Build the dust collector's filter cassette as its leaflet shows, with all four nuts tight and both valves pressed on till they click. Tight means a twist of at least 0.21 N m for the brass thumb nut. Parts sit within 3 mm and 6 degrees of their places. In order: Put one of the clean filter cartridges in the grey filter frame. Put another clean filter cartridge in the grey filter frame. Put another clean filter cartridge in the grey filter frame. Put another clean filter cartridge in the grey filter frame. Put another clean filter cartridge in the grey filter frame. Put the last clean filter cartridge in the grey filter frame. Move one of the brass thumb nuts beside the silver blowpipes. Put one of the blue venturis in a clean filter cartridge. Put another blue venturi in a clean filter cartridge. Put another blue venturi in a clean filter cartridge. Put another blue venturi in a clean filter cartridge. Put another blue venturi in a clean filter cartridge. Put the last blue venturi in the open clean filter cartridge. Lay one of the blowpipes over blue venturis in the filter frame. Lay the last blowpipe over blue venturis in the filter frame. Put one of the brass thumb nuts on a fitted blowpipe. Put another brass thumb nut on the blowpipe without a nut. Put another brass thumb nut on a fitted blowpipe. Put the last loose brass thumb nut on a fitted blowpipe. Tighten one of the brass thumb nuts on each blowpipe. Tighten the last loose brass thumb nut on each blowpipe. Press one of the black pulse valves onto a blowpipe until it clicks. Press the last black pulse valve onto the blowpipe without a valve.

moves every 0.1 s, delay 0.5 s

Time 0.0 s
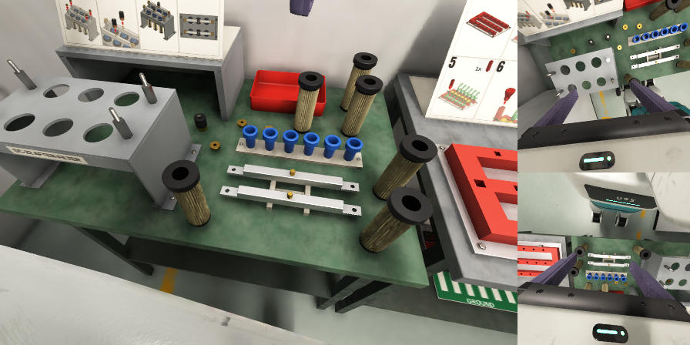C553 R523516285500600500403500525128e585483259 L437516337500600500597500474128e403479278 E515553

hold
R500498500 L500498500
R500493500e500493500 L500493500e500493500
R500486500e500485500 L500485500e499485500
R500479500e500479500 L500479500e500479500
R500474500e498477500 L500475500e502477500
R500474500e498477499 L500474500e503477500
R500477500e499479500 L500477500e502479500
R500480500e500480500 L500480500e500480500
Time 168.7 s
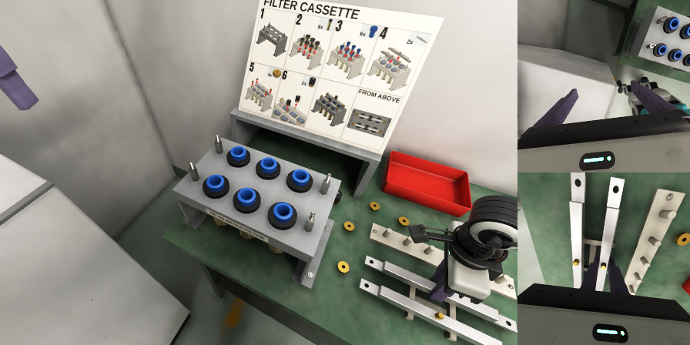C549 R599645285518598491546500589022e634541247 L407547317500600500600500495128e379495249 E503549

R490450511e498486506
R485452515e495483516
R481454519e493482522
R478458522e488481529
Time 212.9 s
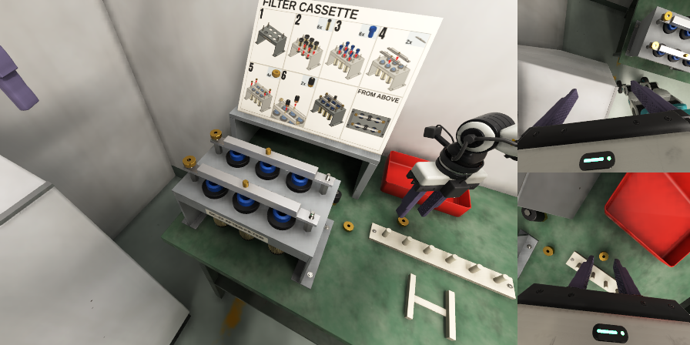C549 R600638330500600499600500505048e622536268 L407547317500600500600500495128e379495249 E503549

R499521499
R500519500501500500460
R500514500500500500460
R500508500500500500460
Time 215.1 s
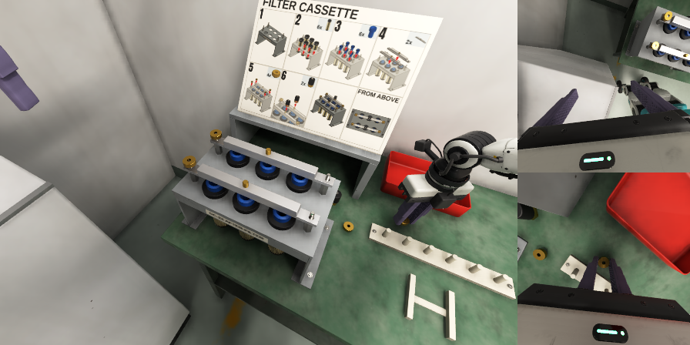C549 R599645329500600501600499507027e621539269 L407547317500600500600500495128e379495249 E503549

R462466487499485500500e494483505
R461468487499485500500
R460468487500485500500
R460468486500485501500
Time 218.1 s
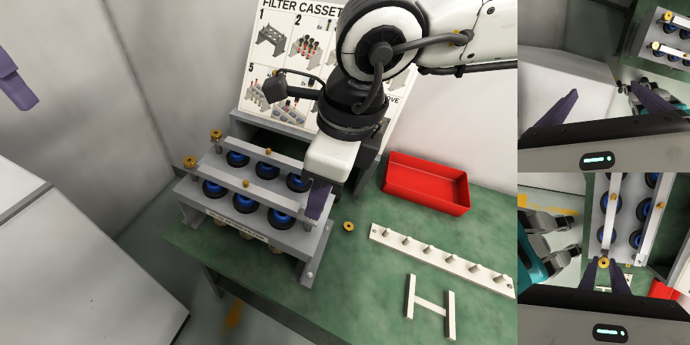C549 R524589304500600500546500589027e596508284 L407547317500600500600500495128e379495250 E503549

R501506500
R501505500
hold
hold
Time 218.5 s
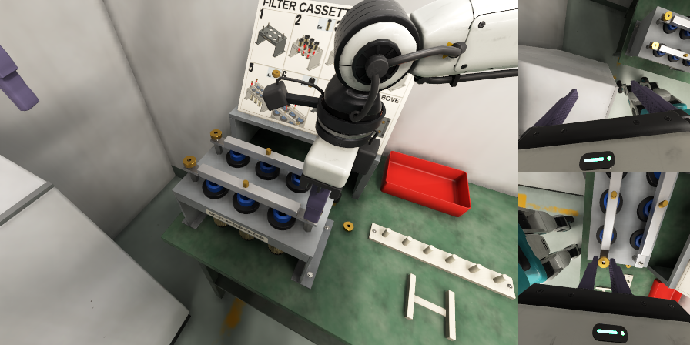C549 R524592304500600500546500589027e596509284 L407547317500600500600500495128e379495250 E503549

R501500500
hold
R501500500500499499514
R501500500500499499510
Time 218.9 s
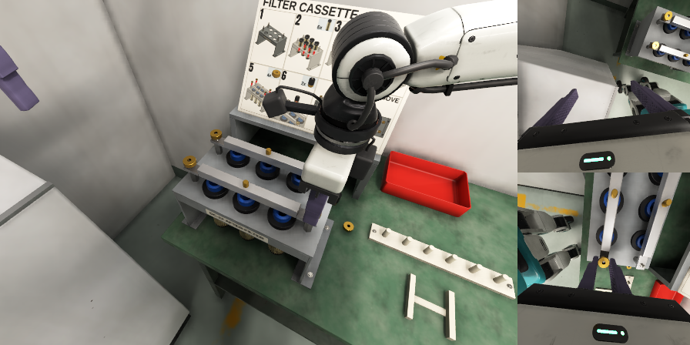C549 R524594304499600500546500589027e596511285 L407547317500600500600500495128e379495250 E503549

R501500500500500500500
hold
hold
hold
R500498500
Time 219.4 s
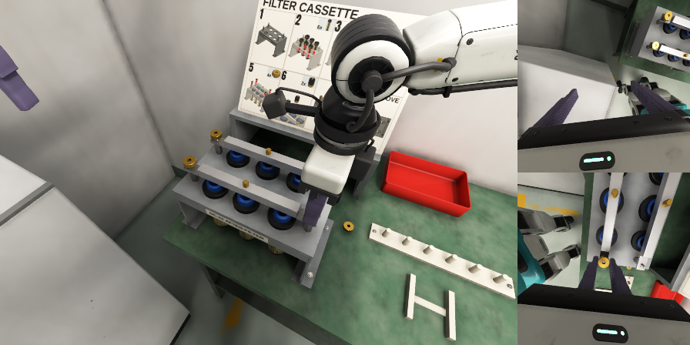C549 R524594304500600500545500589027e596511285 L407547317500600500600500495128e379495250 E503549

R502488501
R506479504500501500511
R519484512500503499500
R532497520500504499500
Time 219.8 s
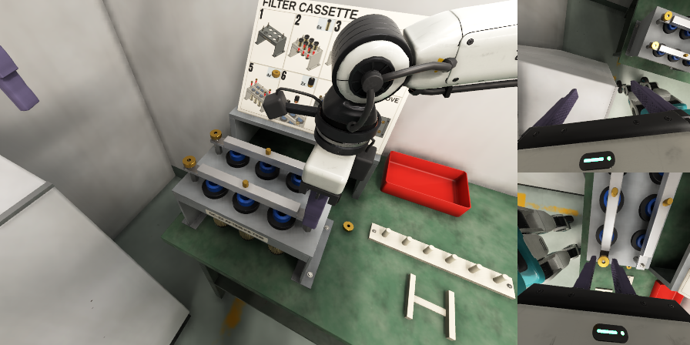C549 R525594304500600500546500589037e596511285 L407547317500600500600500495128e379495250 E503549

R541510524500505500500e525510487
R544518526500506500500e525513487
R543525525500506500500e520516490
R539531523500505499500
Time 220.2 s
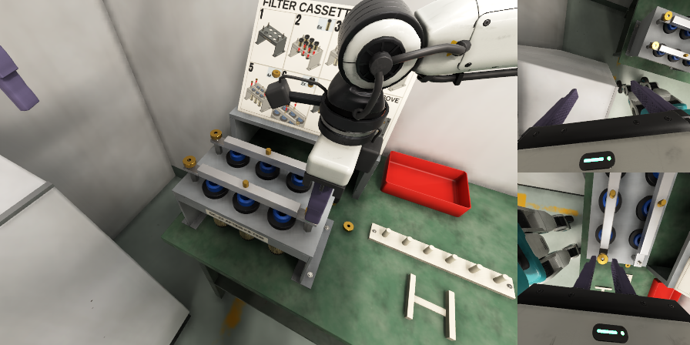C549 R526589305500600500546500589037e597509283 L407547317500600500600500495128e379495250 E503549

R533539520500505499500
R526545516500506500500
R520550511501506500500
R514553508501505499500
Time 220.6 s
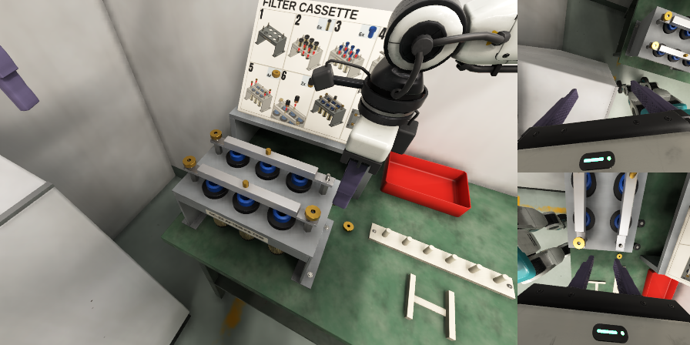C549 R542592314500600500553500585048e607513278 L407547317500600500600500495128e379495249 E503549

R508553505501505499500e495521509
R504550504501505500500
R502539502501504500500
R500526500
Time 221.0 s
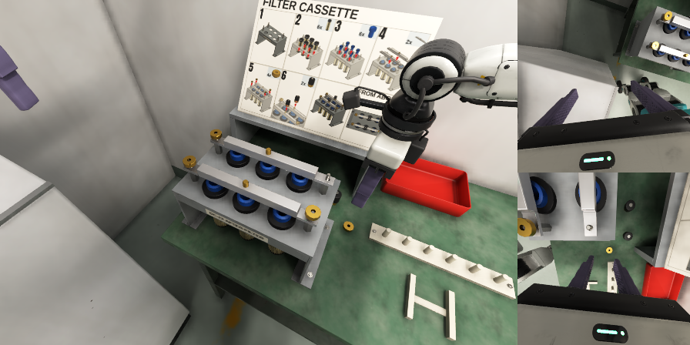C549 R557609323500600499560501580048e612522277 L407547317500600500600500495128e379495249 E503549

R499512500
R500504500
hold
hold
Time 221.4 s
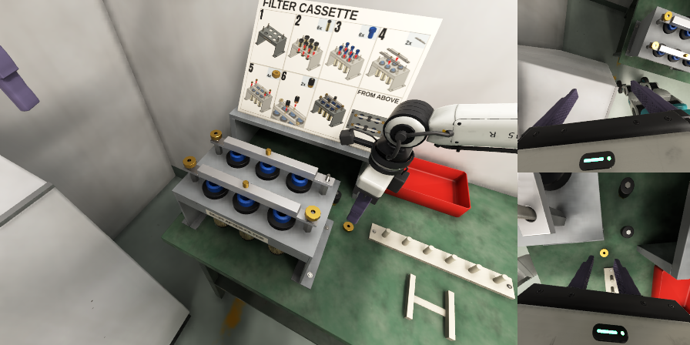C549 R561632326501600499566500575048e611533280 L407547317500600500600500495128e379495249 E503549

R500509500
R500518500500501501500
R499522500
R500519501500500500460
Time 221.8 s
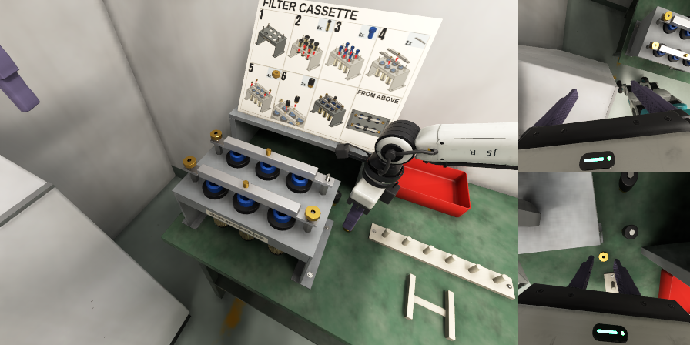C549 R561639326501600500567500574048e610536281 L407547317500600500600500495128e379495250 E503549

R500513500500500500460
R500507500500500500460
R500503500
R500501500500500500460
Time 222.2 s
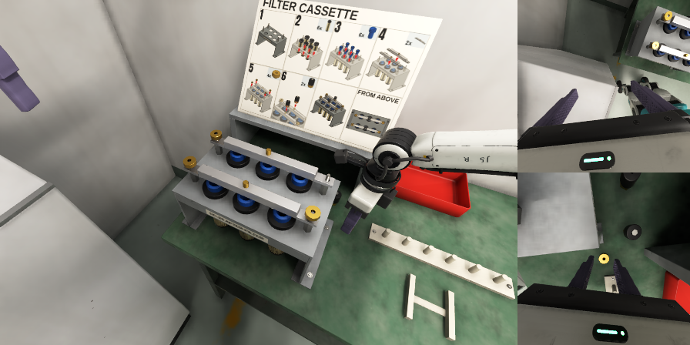C549 R561644326500600500568500574048e609538282 L407547317500600500600500495128e379495249 E503549

hold
hold
hold
hold
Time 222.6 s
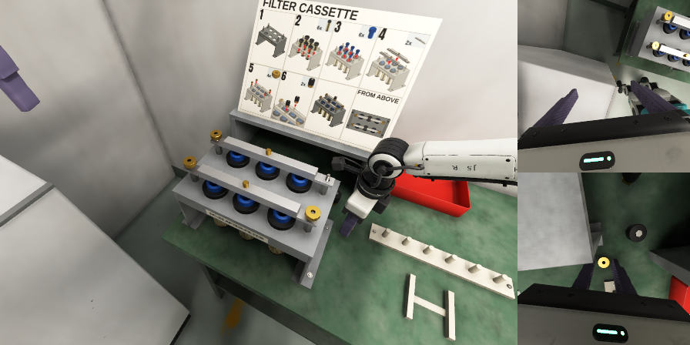C549 R561649326500600500567500574029e608542283 L407547317500600500600500495128e379495250 E503549

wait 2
R500484500500499500500
R499467500500497500500e507480495
R498453500500496500500e508473493
R496448500500495500500e506472493
R494445500500495500500
R491446500499495500500
R488447500499494500500
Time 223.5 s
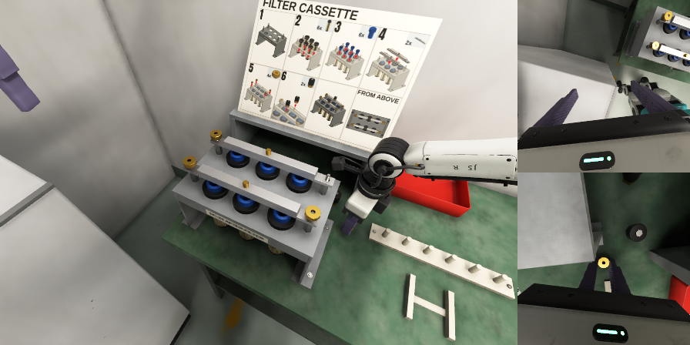C549 R561647326500600500567500574025e608541282 L407547317500600500600500495128e379495249 E503549

R484448500500494500500
R480449500500494500500
R475451501499494500500
R471454501499495500500e479476508
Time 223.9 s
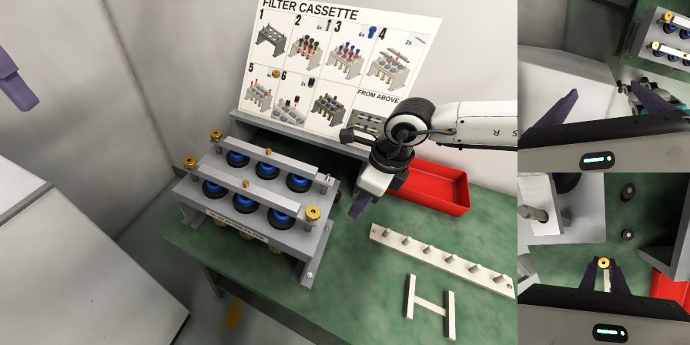C549 R559625326500600501562500579025e612529279 L407547317500600500600500495128e379495249 E503549

R468458500500495500500
R470468500500495500500
R475481500500496500500
R485498500
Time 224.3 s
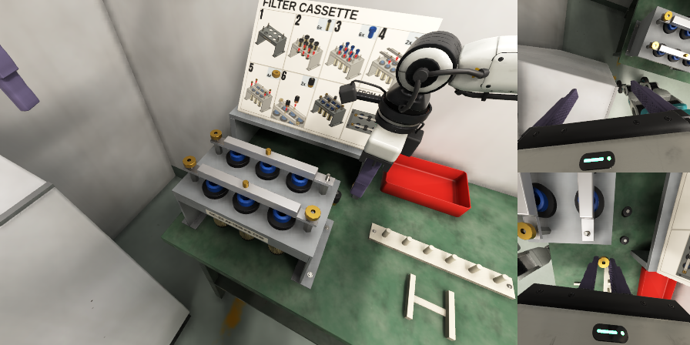C549 R553602326499600501554500584025e610520278 L407547317500600500600500495128e379495250 E503549

R493510500500499500500
R498515500
R500513501
R500508500
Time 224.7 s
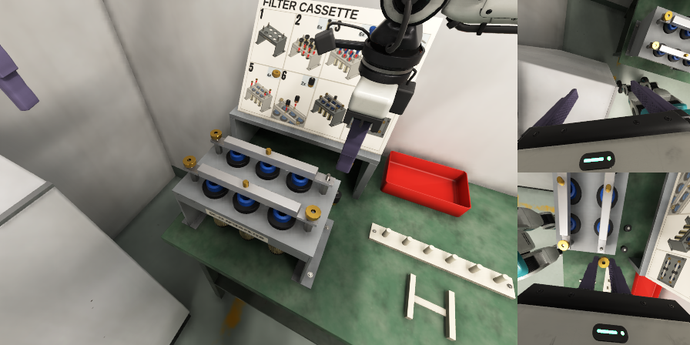C549 R540584326500600500547500588025e601510282 L407547317500600500600500495128e379495250 E503549

hold
hold
hold
R501501500
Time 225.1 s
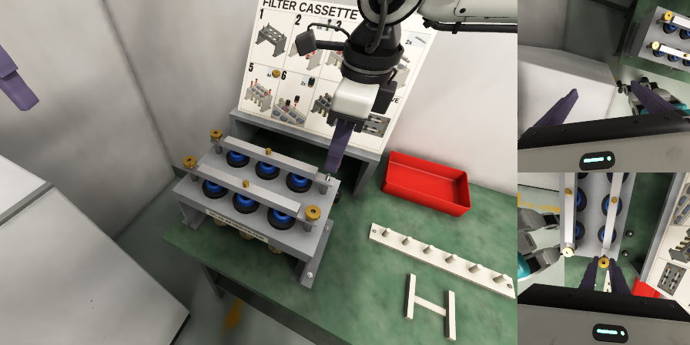C549 R535586326500600500545500589025e597511284 L407547317500600500600500495128e379495249 E503549

R501503501
R501505501
R501505500
R501505500
R500506500
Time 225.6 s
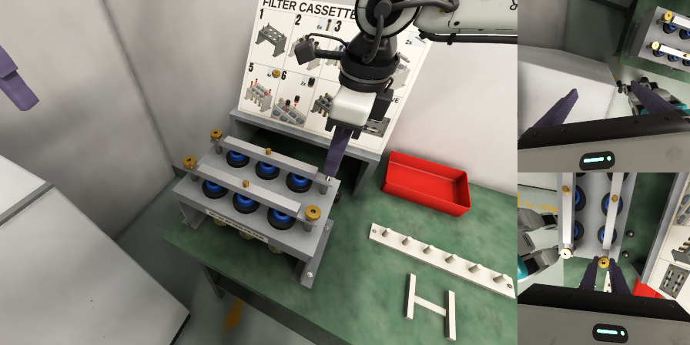C549 R535588326500600500545500589025e598512284 L407547317500600500600500495128e379495249 E503549

R500506500
R500506500
R500506500
R501506499
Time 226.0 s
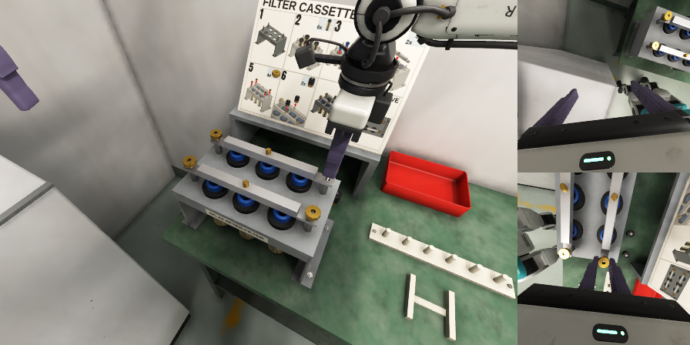C549 R536590326500600500545500589025e598513285 L407547317500600500600500495128e379495249 E503549

R501505499
R501503500
hold
hold
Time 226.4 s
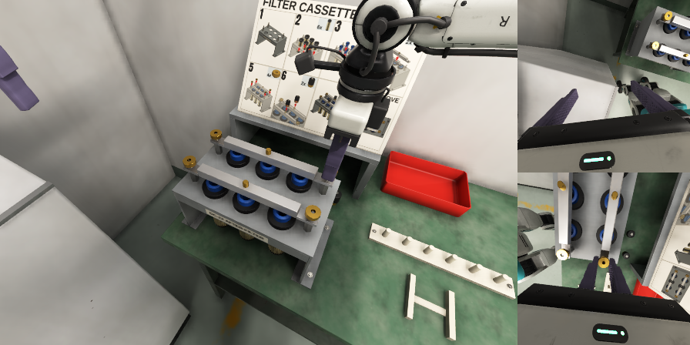C549 R536592326500600500545500589025e598514285 L407547317500600500600500495128e379495250 E503549

R501500499500500500514
R501500499500500500512
hold
R501500500
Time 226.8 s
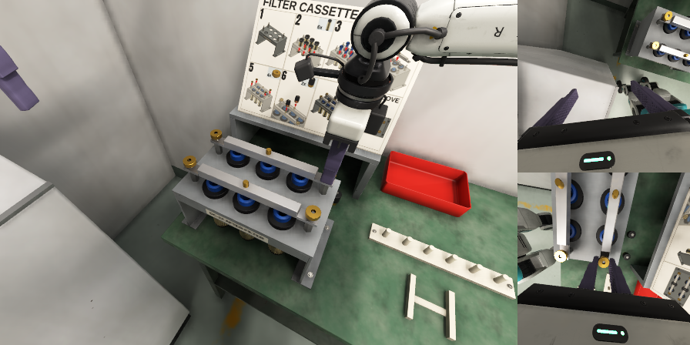C549 R536594326499600500545500589025e598515285 L407547317500600500600500495128e379495249 E503549

R500497501
R500489501
R500482500
R500487500
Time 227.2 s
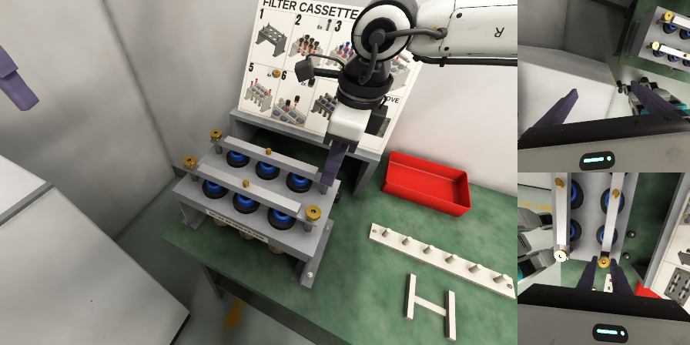C549 R536594326499600500545500589039e599515285 L407547317500600500600500495128e379495249 E503549

hold
hold
hold
B500500498
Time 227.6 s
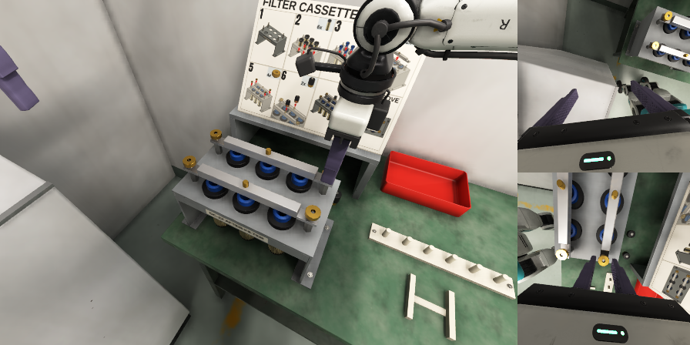C549 R536591326499600500545500589037e598514285 L407547317500600500600500495128e379495249 E503549

B500500489
B500500473
R501499500 L501499501 B500500456
R502499499 L502498501 B500500444
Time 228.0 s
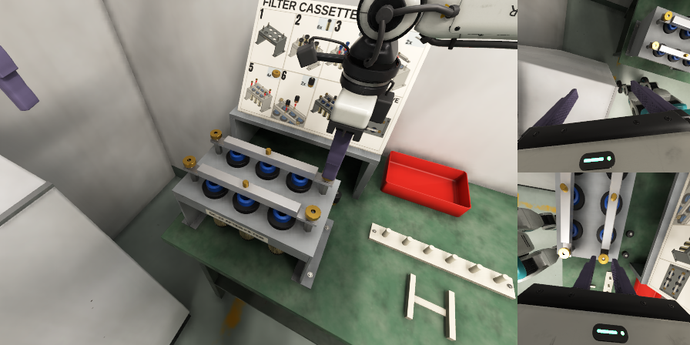C549 R536589326499600500545500589037e598513284 L407547317500600500600500495128e379495249 E503549

B500500437
L501500500 B500500436
B500500441
B500500452
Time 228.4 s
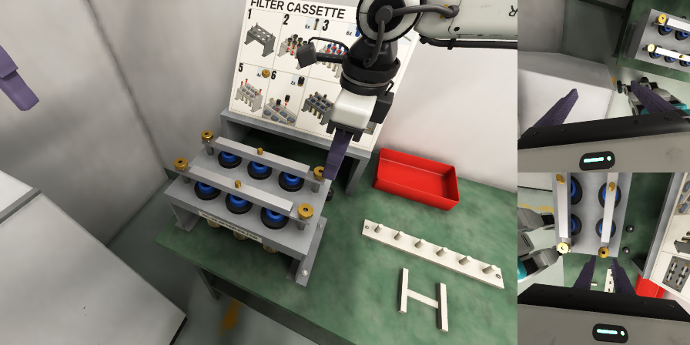C549 R536589326500600500545500589037e597513286 L407547318500600500600500495128e379495247 E503549

L499500500 B500500467
B500500484
R498501501 L498502499
hold
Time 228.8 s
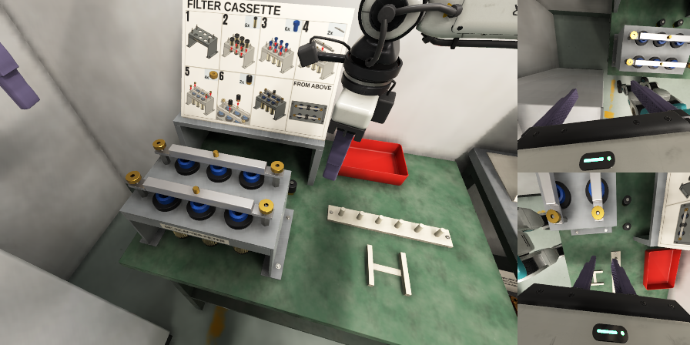C549 R536589326499600500545500589037e597513286 L408547318500600500600500495128e378494247 E503549

hold
L500499500
hold
hold
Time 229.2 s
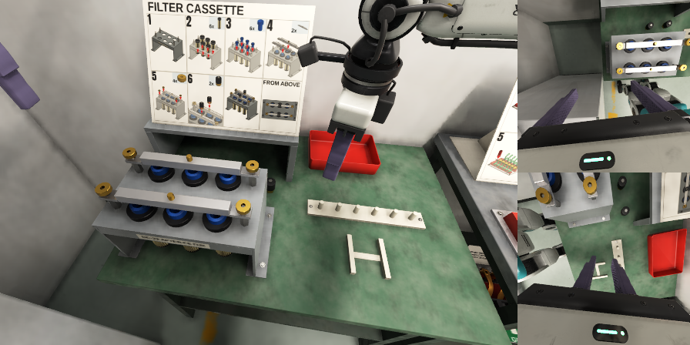C549 R536589326499600500545500589037e599513284 L407547318500600500600500495128e379494250 E503549

hold
R494497501500505500500 L508508500500501500500
R488495502500511500500 L516517500500502500460
R483494503500516500500 L521524500500502500460
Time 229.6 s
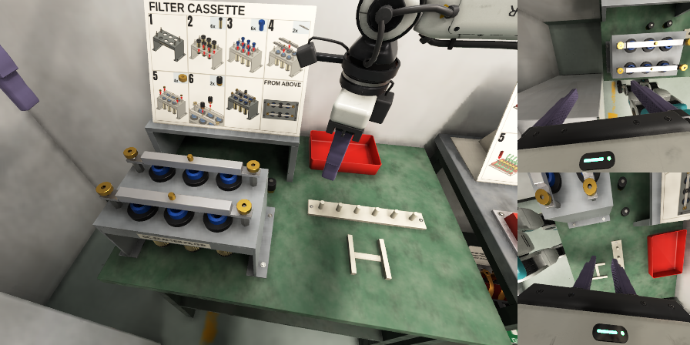C549 R536589326499600500545500589037e598513284 L407547318500600500600500495128e379495250 E503549

R481494503500518500500 L522527500500502500460
R480494503500518500500 L522530499500502500500
R480494503500518500500 L520532499500502499460
R480495503500518500500 L518538500500503499460
R480495502500518500500 L517542500500503499460
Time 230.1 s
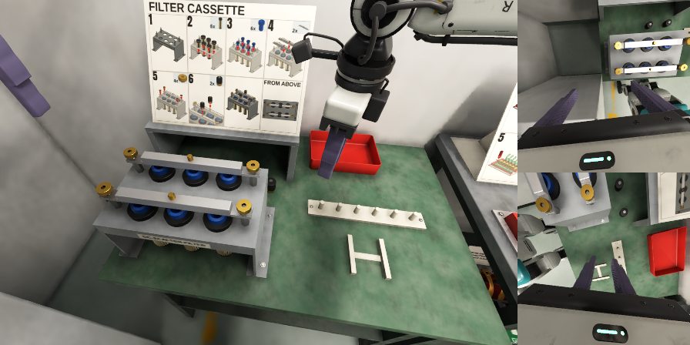C549 R533588326499600500552500585037e596512285 L411551318500600500600500493128e379495250 E503549

R481495503500518500500 L513543500500503499460
R480495503500518500500 L507540500501503500460
R479495503500518500500 L503530500501502500477
R480496503501518500500 L501518499
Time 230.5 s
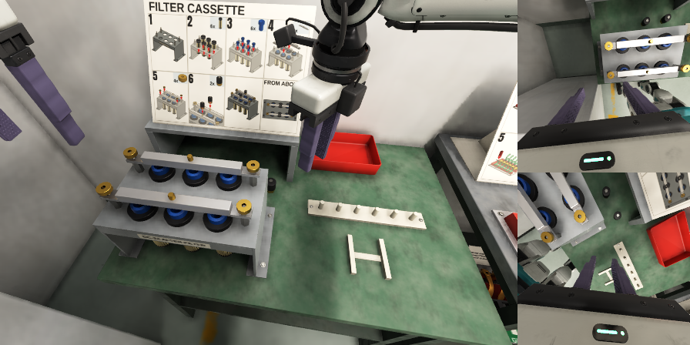C549 R525585328500600500573500568037e588510288 L420564317499600500600501490088e380495254 E503549

R480496503501518500500 L500508500
R480497503500518500500 L500502500
R479498503500518500500e479496501
R480499503500517501500e479496501
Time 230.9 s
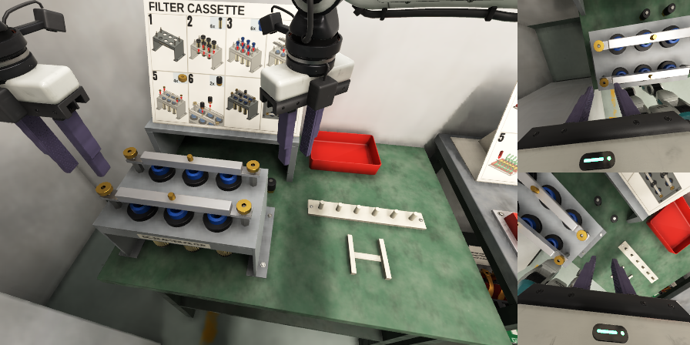C549 R516583329500600500589500545037e580508290 L425582317499600500599501485048e381498260 E503549

R482501503500516501500
R485504502500514500500
R489506502500512500500
R493508501500510500500
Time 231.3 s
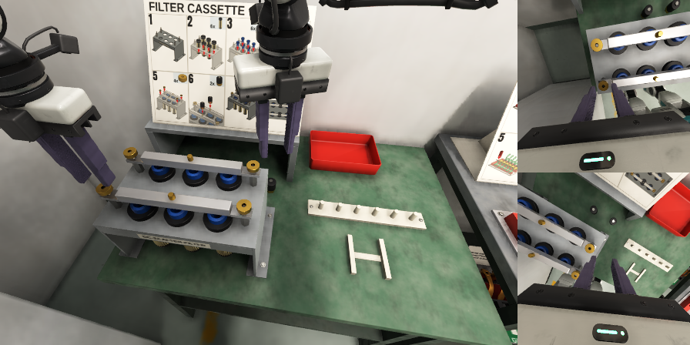C549 R507581330501600500598499519037e571506292 L426587317500600500599500485038e381499261 E503549

R496511500
R499512500
R500508500
hold
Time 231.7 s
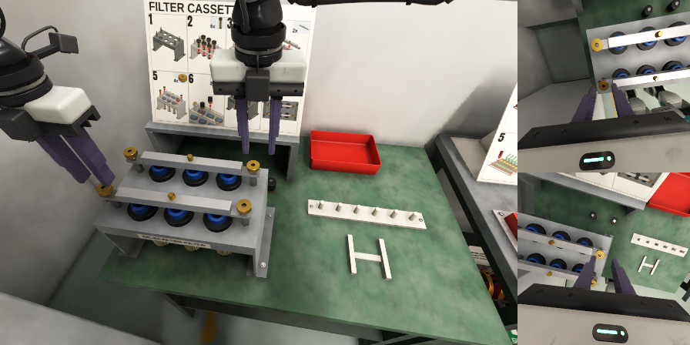C549 R499582331500600500600500494037e562506292 L426587317500600500599500485038e380500261 E503549

hold
hold
hold
hold
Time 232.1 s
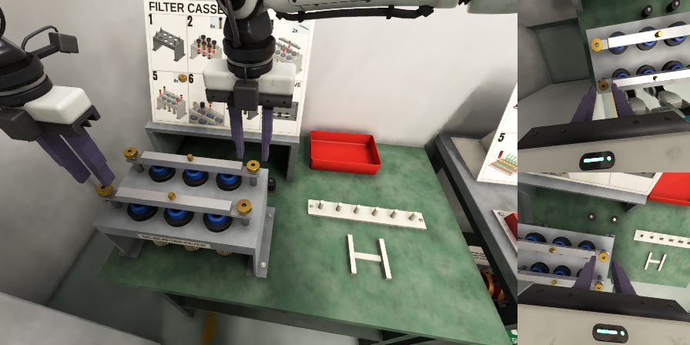C549 R497586332500600499599499485037e560508293 L426587317500600500599500485038e380500261 E503549

L500501501
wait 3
R505509499501501500500 L495509500
R510518498 L490517501500500499500
R508517498 L493516501
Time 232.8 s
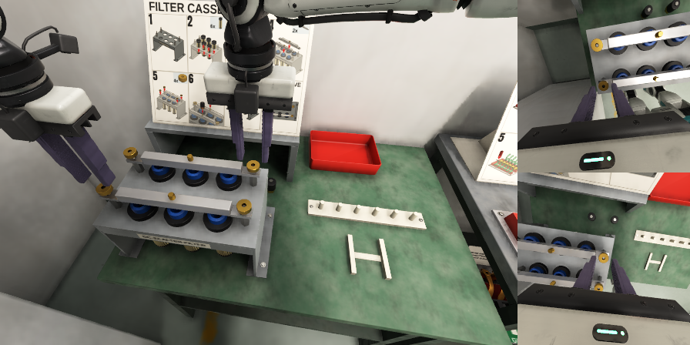C549 R497587332500600500599500486037e560508293 L426587317500600500599500485038e381500261 E503549

R502510499 L497510501
R500505500
hold
hold
R502504511 L497503488
